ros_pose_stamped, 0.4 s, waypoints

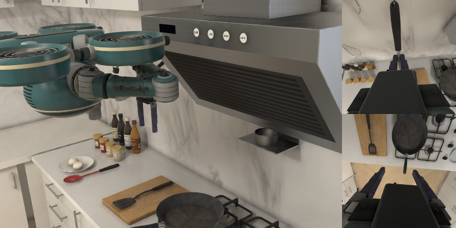R 238 -161 478, 0 0 -100, 0 -100 0, 80. L 503 251 563, 72 0 -69, 0 -100 0, 8. Camera -482 -1370 1000, 53 78 -32, 81 -58 -5
right_pose: {position: {x: 0.2384, y: -0.1612, z: 0.4780}, orientation: {x: -1.000, y: 0.000, z: 0.000, w: 0.000}}
right_gripper: {position: 0.0800}
left_pose: {position: {x: 0.5027, y: 0.2507, z: 0.5628}, orientation: {x: -0.920, y: 0.001, z: -0.392, w: 0.001}}
left_gripper: {position: 0.0081}

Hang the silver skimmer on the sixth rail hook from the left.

left_pose: {position: {x: 0.5450, y: 0.2494, z: 0.5105}, orientation: {x: -0.804, y: -0.001, z: -0.595, w: -0.002}}
left_gripper: {position: 0.0001}
